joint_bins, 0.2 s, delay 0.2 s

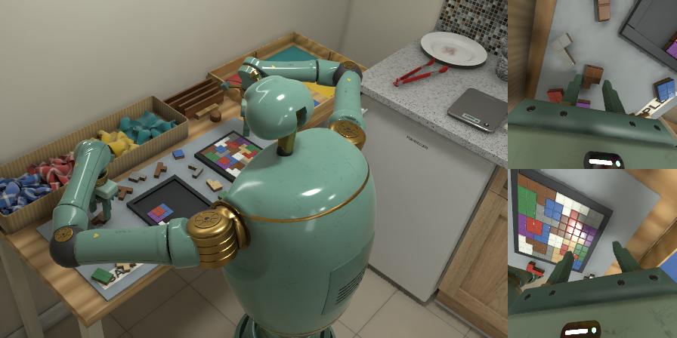R joints 110 62 -98 107 -121 105 -26, 499 -320 93, 0 0 -100, 61 -79 0, 72. L joints 86 45 -74 97 117 -116 14, 540 239 48, 0 0 -100, -97 -25 0, 39. Torso joints 226. Base. Camera -439 812 1215, 46 -59 -67, -73 -67 9

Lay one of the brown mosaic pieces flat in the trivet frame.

128 128 128 128 128 128 128 167 125 128 128 128 124 131 126 91 128 128 128 128
